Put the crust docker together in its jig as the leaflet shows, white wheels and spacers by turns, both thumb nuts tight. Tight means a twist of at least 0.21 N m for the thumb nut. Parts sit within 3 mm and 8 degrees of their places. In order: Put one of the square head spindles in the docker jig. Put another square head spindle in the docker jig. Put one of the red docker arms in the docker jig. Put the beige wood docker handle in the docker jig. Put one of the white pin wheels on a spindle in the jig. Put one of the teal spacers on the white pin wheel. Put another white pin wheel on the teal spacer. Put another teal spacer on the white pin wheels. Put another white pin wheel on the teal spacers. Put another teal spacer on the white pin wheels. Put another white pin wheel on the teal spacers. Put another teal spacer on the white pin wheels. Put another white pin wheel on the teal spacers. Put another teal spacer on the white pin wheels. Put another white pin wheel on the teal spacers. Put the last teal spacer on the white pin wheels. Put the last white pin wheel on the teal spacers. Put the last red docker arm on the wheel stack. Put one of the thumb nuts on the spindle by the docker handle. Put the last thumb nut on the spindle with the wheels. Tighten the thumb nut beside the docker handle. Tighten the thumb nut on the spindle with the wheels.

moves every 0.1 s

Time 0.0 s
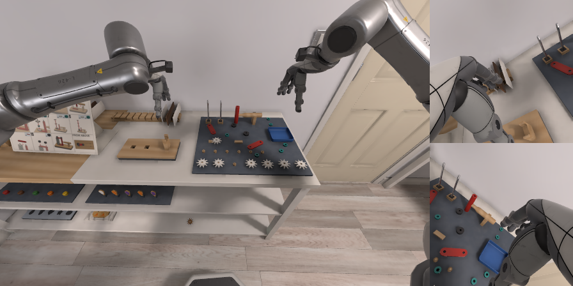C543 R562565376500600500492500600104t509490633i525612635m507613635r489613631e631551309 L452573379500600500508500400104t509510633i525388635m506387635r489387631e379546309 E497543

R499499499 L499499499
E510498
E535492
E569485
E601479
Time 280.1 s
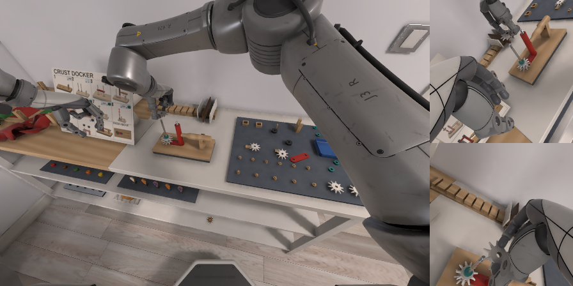C545 R448589377494600507530495595019t515521623i519562625m507548567r489547560e526514325 L399584346500600500439500421030t515472635i526426636m507426635r489456571e353520248 E500546

R491509505
R497511503
R500508501
R502504500
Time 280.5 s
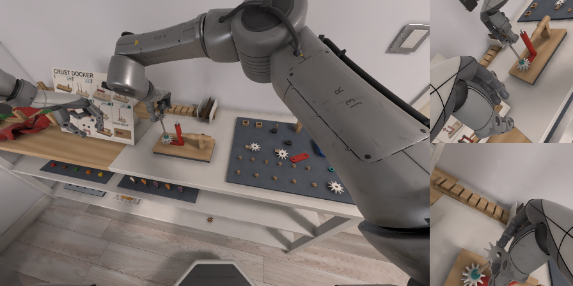C545 R446593378494599508530494595019t515521623i519562625m507548567r489547560e522518325 L399584346501600500439500421030t515472635i526426636m507426635r489456571e353520248 E500546

R502501499
hold
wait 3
R502498499
hold
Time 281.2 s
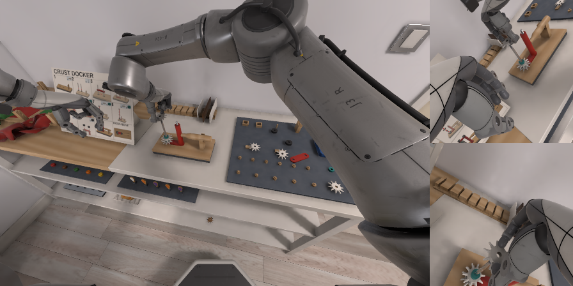C545 R446593378494599508530494595019t515521623i519562625m507548567r489547560e523518326 L399584346501600500439501421030t515472635i526426636m507426635r489456571e353520248 E500546

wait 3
R501500498
R501501498499500501500
R501502498
R501501499498500501500
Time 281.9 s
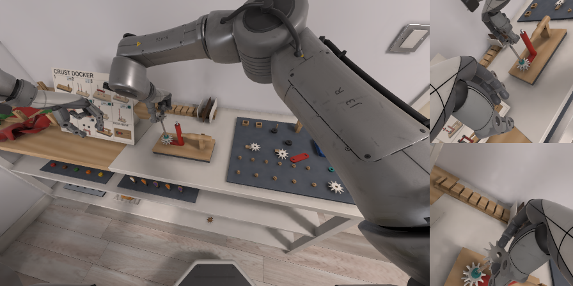C545 R446594378493599507530495595019t515521623i519562625m507548567r489547560e523518326 L399584346501600500439501421030t515472635i526426636m507426635r489456571e353520248 E500546

R501501499
R501501499499500501500
hold
hold
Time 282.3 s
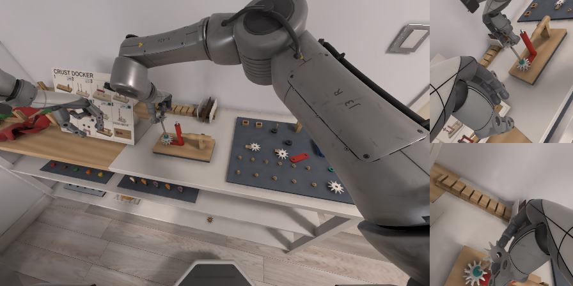C545 R446595378492600505530497595019t515521623i519562625m507548567r489547560e523519326 L399584346501600500439501421030t515472635i526426636m507426635r489456571e353520248 E500546

R501500499
R502501499
R502502499
R501502499
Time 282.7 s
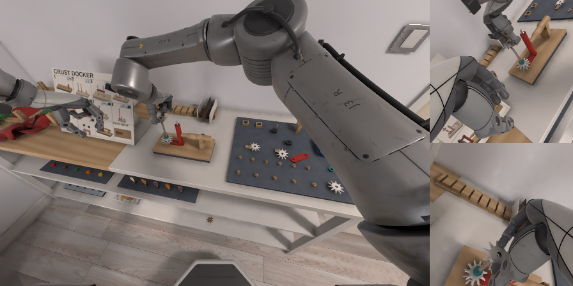C545 R446596378492600505530497595019t515521623i519562625m507548567r489547560e523520327 L399584346501600500439501421030t515472635i526426636m507426635r489456571e353520248 E500546

R501502499
R501502499
hold
R501502499
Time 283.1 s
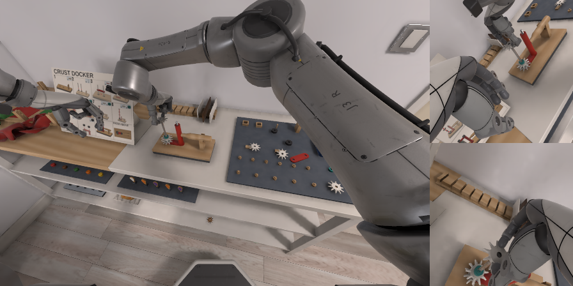C545 R446597378492600505530497595019t515521623i519562625m507548567r489547560e523520327 L399584346501600500439501421030t515472635i526426636m507426635r489456571e353520248 E500546

hold
R501501498
hold
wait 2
R502500499
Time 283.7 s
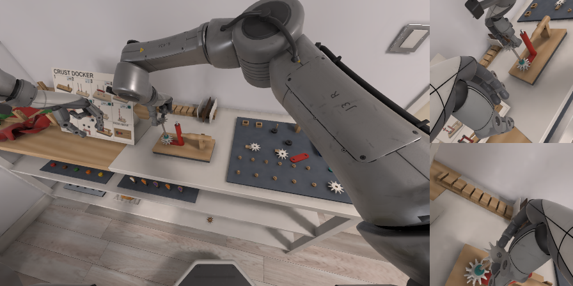C545 R446597378492600505530497595019t515521623i519562625m507548567r489547560e523521327 L399584346501600500439501421030t515472635i526426636m507426635r489456571e353520248 E500546

R502502499
R501504499
R501504499
R501505499
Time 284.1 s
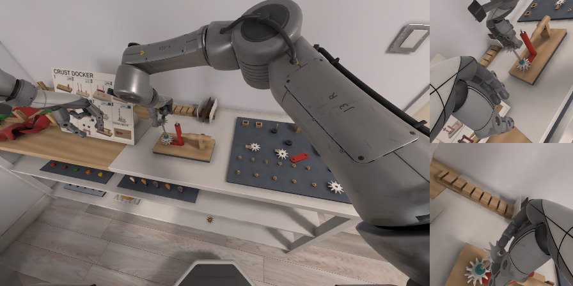C545 R446599378492600505530497595019t515521623i519562625m507548567r489547560e523522327 L399584346501600500439501421030t515472635i526426636m507426635r489456571e353520248 E500546

R501506499
R501505499
R501503499
R501502498
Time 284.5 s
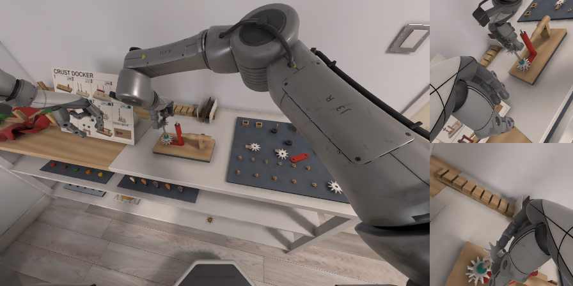C545 R446602378492600505530497595019t515521623i519562625m507548567r489547560e523523327 L399584346501600500439500421030t515472635i526426636m507426635r489456571e353520248 E500546

R501502498
hold
hold
hold
Rt501510499i502493497m500500501r500499501
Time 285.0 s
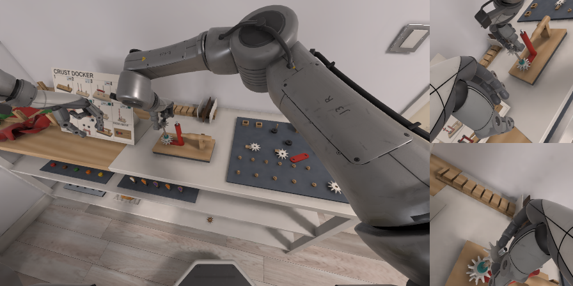C545 R446602378492600505530497595019t515521623i519562625m507548567r489547560e522523327 L399584346501600500439501421030t515472635i526426636m507426635r489456571e353520248 E500546

Rt499502505i499507504m500499506r500498505
Rt498492508i498524508m500499510r500497508
Rt497484508i498526507m500501508r500500508
Rt497486503i498524504m500500507r500499506
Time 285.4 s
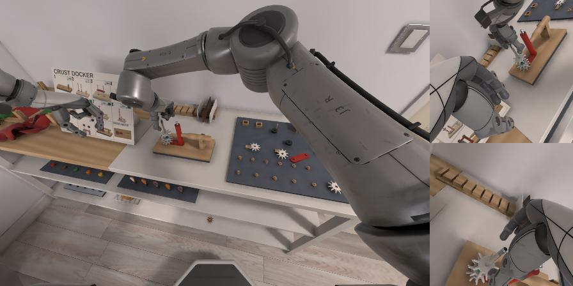C545 R446602378492600505530497595039t512511632i517585633m507548577r489545568e522523327 L399584346501600500439501421030t515472635i526426636m507426635r489456571e353520248 E500546

Rt499494501i499511501r500499504
hold
hold
hold
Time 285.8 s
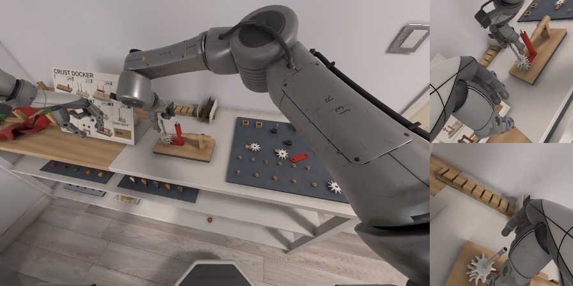C545 R446602378492600505530497595045t512509632i516593633m507547580r489543571e522523327 L399584346501600500439501421030t515472635i526426636m507426635r489456571e353520248 E500546

hold
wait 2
R501495499
R501489499
R501480499
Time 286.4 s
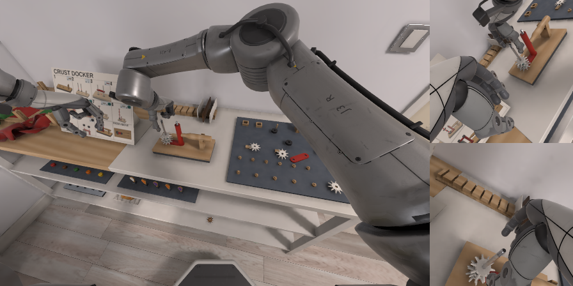C545 R446601378492600505530497595045t512509632i516593633m507547580r489543571e523522327 L399584346501600500439500421030t515472635i526426636m507426635r489456571e353520248 E500546

R503474498
R512470496
R523471494
R537482492499501499500
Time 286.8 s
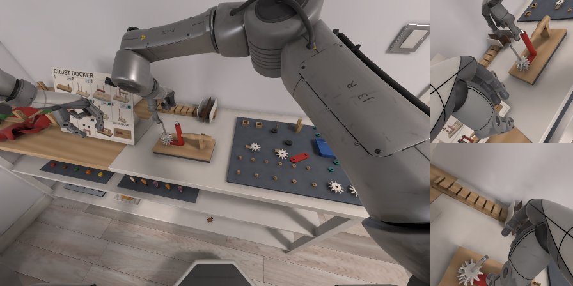C545 R449591377492599506530497595045t512509632i516593633m507547580r489543571e529515327 L399584346501600500439501421030t515472635i526426636m507426635r489456571e353520248 E500546

R547495489499502499500
R552503488499502499500
R553504487499502499500t500501500i500499500
R553504487499503499500t500501499i500499499
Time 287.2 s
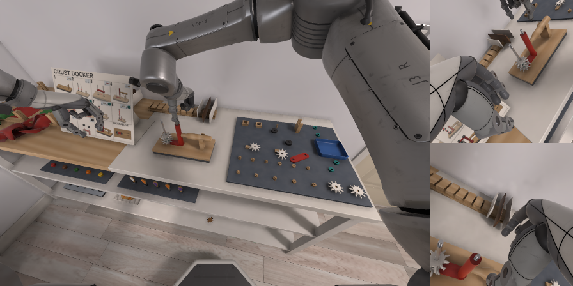C545 R470589373492600506532497595045t512509632i516593633m507547580r489543571e546508328 L399584346501600500439501421030t515472635i526426636m507426635r489456571e353520248 E500546

R552503487t500502498i500498498
R552503488498502498500t500503500i500497500e539491497
R553503488498502498500t500507500i500493500m500500498r500500498
R553503487498503499500t500502498i500498498m500500501r500500501
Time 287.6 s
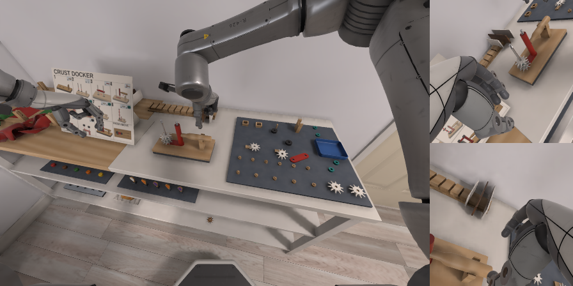C545 R492591368494600505535498594040t513512631i516589633m507547579r489543571e564503327 L399584346501600500439501421030t515472635i526426636m507426635r489456571e353520248 E500546

R553504487t500502499i500498499m499500500r500500499
R553504488499502498500t499496499i500504499m500500501r500500501
R554504489499502498500t500500497i500499496
R553504488499502498500t500502498i500501500e541497486
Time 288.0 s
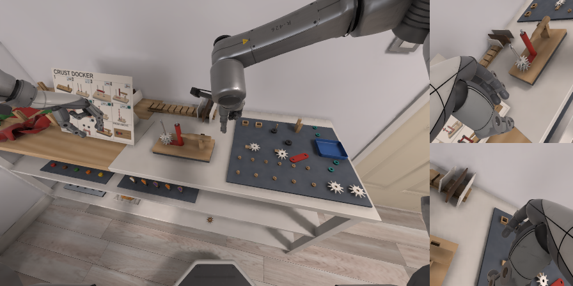C545 R513592364495600504538498593039t513513629i516588630m507547580r489543571e582502323 L399584346501600500439501421030t515472635i526426636m507426635r489456571e352521248 E500546

R553504488499502499500t500505500i500495500m500500499r500500499
R552504488499503499500t500501498i500499498m500500501r500500501
R552504488498503499500t501502495i500497495r500500501
R552504487i500499495r500500501e540501477
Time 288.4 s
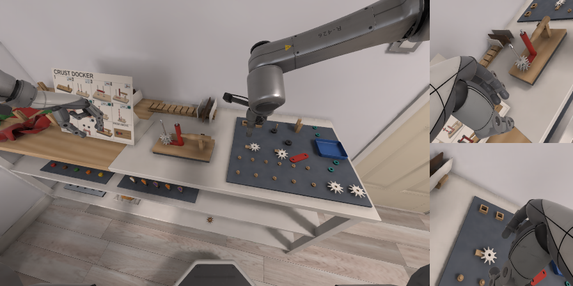C545 R535594360496600503541499591034t514516626i516585627m507547580r489543572e601502315 L399584346501600500439501421030t515472635i526426636m507426635r489456571e352521248 E500546

R551503487499502499500t501502496i500497496
R552503487t500502498i500497498
R553504487499502498500i500496499
R552504488499503498500t500502500
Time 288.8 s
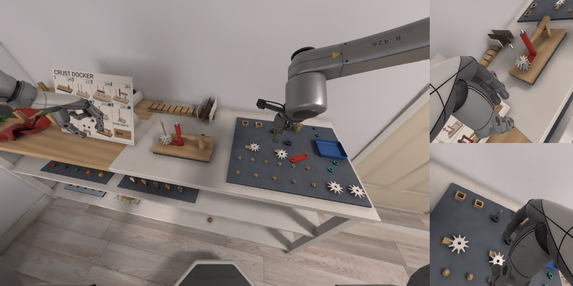C545 R557596355497600502543499590030t514518622i516581624m507547581r489543572e619504303 L398585346501600500439501421030t515472635i526426636m507426635r489456571e352521248 E500546

R551504488t500503500i500497500
R551503487499502499500t500504500e534509460
R551503487499502499500i500497500
R551502487500502499500t500502500
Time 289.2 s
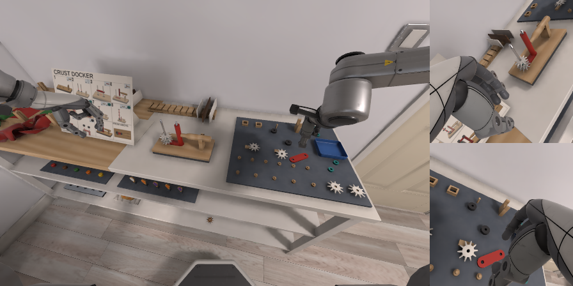C545 R578598350498600501546500589025t515522622i517578624m507547581r489543572e634508286 L398584346501600500439501421030t515472635i526426636m507426635r489456571e352521248 E500546

R552503488500502499500t501504500i501497500
R552504488499503499500t500502500i500497499m500500499r500500499
R551506488499503499500t500505499i501494498m500500497r500500497
R548513489500502499500t500502500i500499500m499500500r500500499
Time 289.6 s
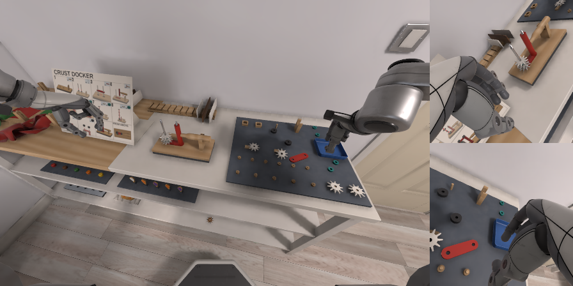C545 R599599346499600501548500587019t516525622i517574623m507547579r489543571e645515267 L398584346501600500439501421030t515472635i526426636m507426635r489456571e352521248 E500546

R545522489500502499500i500499500m500500501
R535532491i500502501r500500502e505508488
R524539494r500500501
R513539497
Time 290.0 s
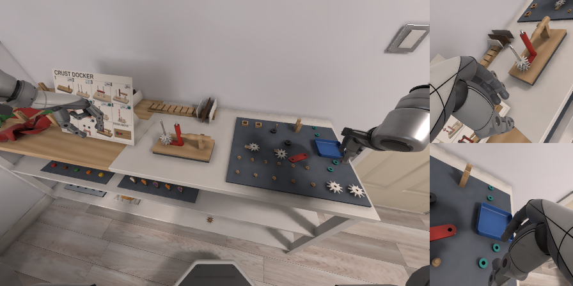C545 R614613343500600500550500587018t516527622i518574623m507547580r489543571e649520260 L398584346500600500439501421030t515472635i526426636m507426635r489456571e352521249 E500546

R506537498e499508519
R501530499
R500524499
R500516499
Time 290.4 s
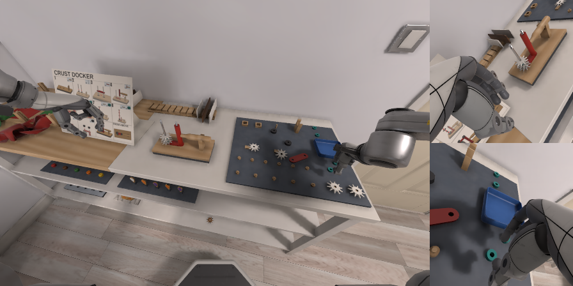C545 R616626343500600500550500587018t516527622i518574623m507547580r489543571e648523266 L398585346500600500439500421030t515472635i526426636m507426635r489456571e352521248 E500546

R500510499
R500505499
hold
hold
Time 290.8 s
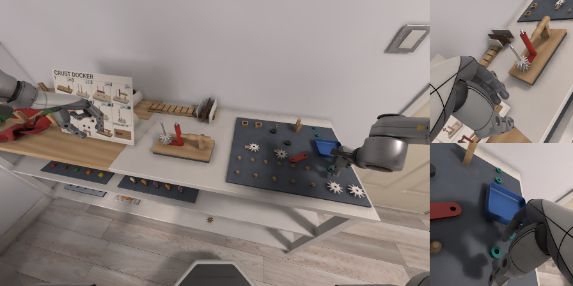C545 R616629343500600500550500587018t516527622i518574623m507547580r489543571e648524268 L398585346500600500439500421030t515472635i526426636m507426635r489456571e352521248 E500546

hold
hold
hold
R499499499
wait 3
R500500499
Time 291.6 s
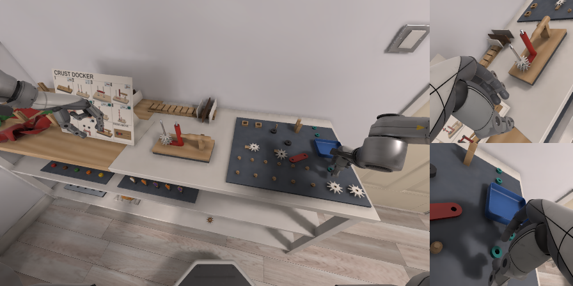C545 R616629343500600501550500587018t516527622i518574623m507547580r489543571e648524269 L398585346500600500439500421030t515472635i526426636m507426635r489456571e352521248 E500546

R500501499
R500503500
R501504500
R501505499
